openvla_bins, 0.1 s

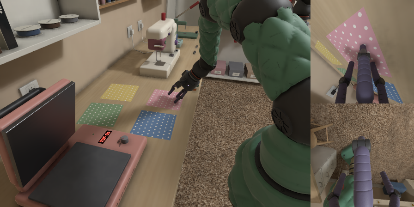R 589 -218 896, 0 83 55, 88 -27 39, 102. L 99 -35 1006, -54 60 59, 79 60 12, 48. Camera 553, 0 -83 -56

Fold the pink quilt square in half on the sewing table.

128 128 128 128 128 128 255 131 128 127 128 128 128 119
